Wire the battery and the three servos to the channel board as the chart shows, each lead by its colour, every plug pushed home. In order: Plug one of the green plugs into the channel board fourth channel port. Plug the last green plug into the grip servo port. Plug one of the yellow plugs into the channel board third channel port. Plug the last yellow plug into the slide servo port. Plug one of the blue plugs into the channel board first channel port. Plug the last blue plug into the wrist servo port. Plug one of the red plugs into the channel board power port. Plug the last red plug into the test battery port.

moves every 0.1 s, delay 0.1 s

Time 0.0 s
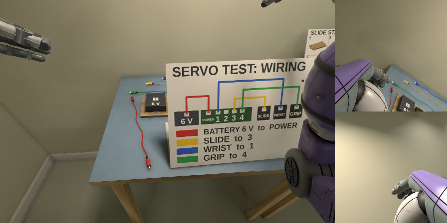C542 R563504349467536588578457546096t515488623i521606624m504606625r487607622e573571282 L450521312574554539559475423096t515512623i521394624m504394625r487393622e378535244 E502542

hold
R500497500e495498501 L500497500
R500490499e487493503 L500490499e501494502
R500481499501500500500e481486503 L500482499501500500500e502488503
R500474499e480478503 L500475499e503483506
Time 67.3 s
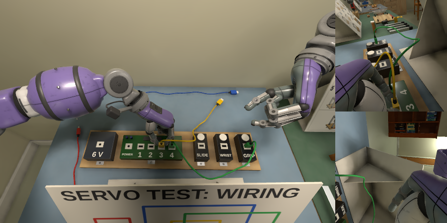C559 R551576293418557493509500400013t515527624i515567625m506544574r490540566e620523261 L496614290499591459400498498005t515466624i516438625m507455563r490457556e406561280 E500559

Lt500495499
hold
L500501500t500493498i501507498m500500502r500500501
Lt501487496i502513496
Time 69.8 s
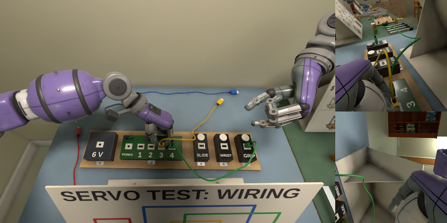C559 R551576293418558493509500400013t515527624i515567625m506544574r490540566e620523261 L496616290502591460400501498003t516465623i516439625m507455563r490456556e406562279 E500559

L499503498
L499505497500500499500
L499507497
L499508497499501499500
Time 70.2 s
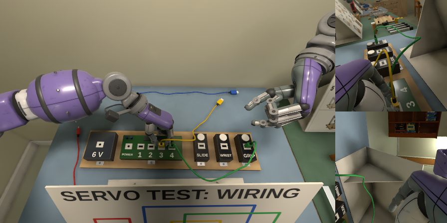C559 R551576293418557493509500400013t515527624i515567625m506544574r490540566e620523261 L496616290502592460400502498003t516465623i516439625m507455563r490456556e406562278 E500559

hold
hold
L500503498500500502500
L500501498
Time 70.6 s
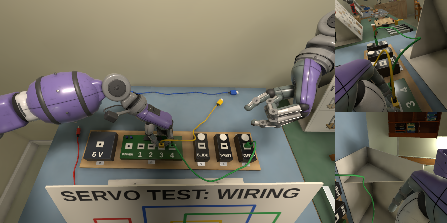C559 R551576293418558493509500400013t515527624i515567625m506544574r490540566e620523261 L496617290504591459400503499003t516465623i516439625m507455563r490456556e406562278 E500559

L500501498
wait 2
Lt502481493i503519493
Lt501500500i500501500
Lt500501500i500499500
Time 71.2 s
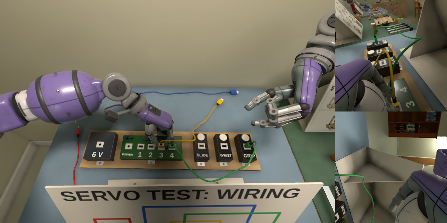C559 R551576293418557493509500400013t515527624i515567625m506544574r490540566e620523261 L496617289502591459400502498003t516465623i516439625m507455563r490456556e406562278 E500559

Lt500501500i500499500
Lt500501500i500498500
hold
L500499500
L500496503i500498500
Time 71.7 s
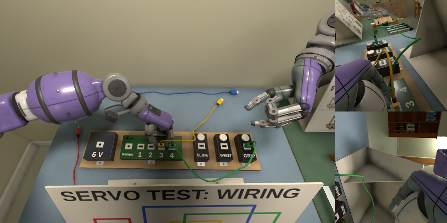C559 R551576293418557493509500400013t515527624i515567625m506544574r490540566e620523261 L496617289502591459400502498007t516468624i515437625m507455563r490456556e406562278 E500559

L500491507
L500487511
L500484511t500503500m500501503r500501503
L500481510i500501500m500500506r500503506
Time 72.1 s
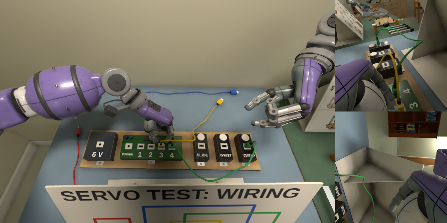C559 R551576293418557493509500400013t515527624i515567625m506544574r490540566e620523261 L495614291502591459400501499008t516468624i515435625m507455563r490456556e406561279 E500559

L500484507i500500501m500500506r500503506
L500492503m499500507r500502506
Lr500500505
L500500501t499501501m500501503r500500503
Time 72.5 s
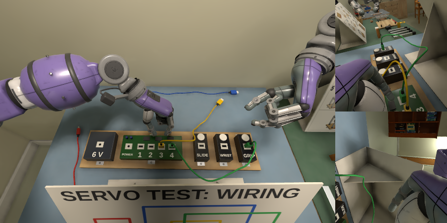C559 R551576293418557493509500400013t515527624i515567625m506544574r490540566e620523261 L495607295502591459400501499011t516471624i515435626m507456570r490460562e406558281 E500559

Lm500500502
R500496501500500498500t500499500 L499495500499498500500r500500501
R499488502502499495500 L498486500497495499500
R499484503505497491500 L494475500495491497500
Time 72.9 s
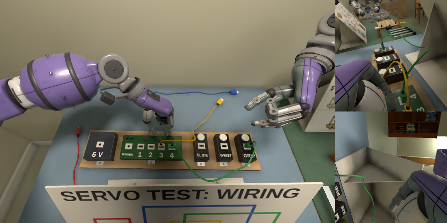C559 R551575293419558493508500400013t515527624i515567625m506544574r490540566e620523261 L495607295502591459400501498012t515472625i516435626m506456574r490460566e406558281 E500559

R499486505507496487500 L490468500492488496500e481485490
R498490508507495485500 L487461500491486496500
R498493510508494483500e490482515 L485454500490485496500
R498497511508495483500e488483517 L484451499491485496500
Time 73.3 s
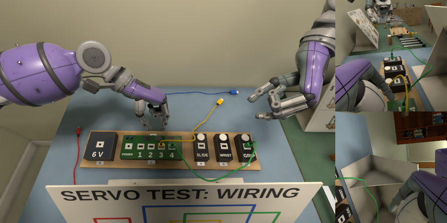C559 R551570295430572495514507401014t515526624i515567625m506544574r490540566e618519264 L492593295514586452402505481012t515472625i516435626m506456574r490460566e399553277 E500559

R498499513508495483500e487482517 L482448499491485496500
R498503514508495483500e486487518 L482451498491487496500
R499505516508495483500e483487521 L482450499491487496500
R498510516508495483500 L482450499491486496500
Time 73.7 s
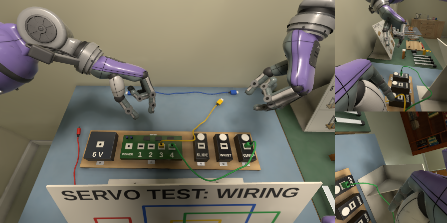C559 R551571301450587500525514404014t515526624i515567625m506544574r490540566e613512271 L486572294530579446409507460012t515472625i516435626m506456574r490460566e389544269 E500559

R498511517508495483500 L481450499491486496500
R498512518509494483500 L481450498491485496500
R499516518508495483500 L482456498490485496500
R498518519509495483500 L485461498490486495500
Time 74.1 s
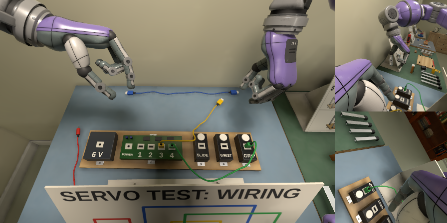C559 R552574307470595506534517408014t515526624i515567625m506544574r490540566e605507279 L479553294543571445418506444012t515472625i516435626m506456574r490460566e382535259 E500559

R498519520509495483500 L488470499491487495500
R498521519509495483500 L491480499493489497500
R498523519508494483500 L493486499494491498500
R499523518508495483500 L496492500496495498500
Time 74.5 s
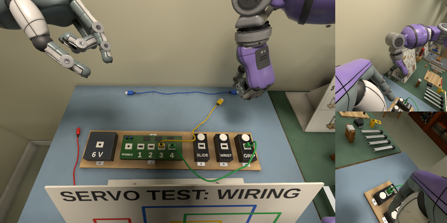C559 R552583317496598518547518413014t515526624i515567625m506544574r490540566e593507289 L473537293560560447433501426012t515472625i516435626m506456574r490460566e378530250 E500559

R499524518509495483500 L499496501
R498525517509495483500
R498525516508494483500e462510518 L500500500
R498526515508494483500
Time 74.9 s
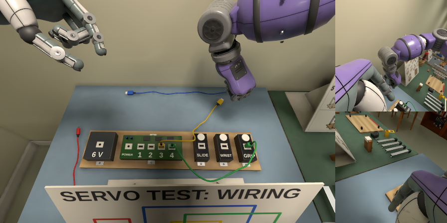C559 R552593324518594530557515419014t515526624i515567625m506544574r490540566e580510297 L473534293563557447436500423012t515472625i516435626m506456574r490460566e377529248 E500559

R498526514509495483500
R499526511509495484500
R499526510509494483500e470531509
R499524509508495484500e477537505
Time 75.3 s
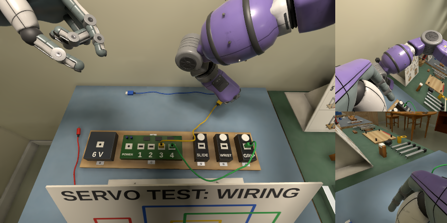C559 R552604331537582543566508426014t515526624i515567625m506544574r490540566e564518304 L473535293563557447436500423012t515472625i516435626m506456574r490460566e377529248 E500559

R499522506507496485500e482538502
R499521504506496488500e487534499
R499523502504497493500e493532498
R500517502e496523498
